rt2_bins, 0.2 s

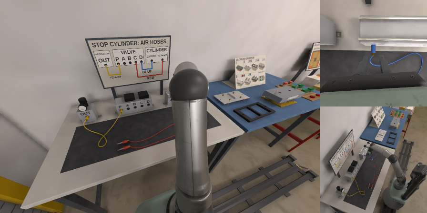R 602 -189 947, 34 3 -94, 10 -99 0, 31. Base. Head -18 39. Camera 13 123 1398, 74 -25 -63, -32 -95 0

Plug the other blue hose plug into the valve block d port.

0 117 124 131 129 125 168 184 128 128 128 128 128
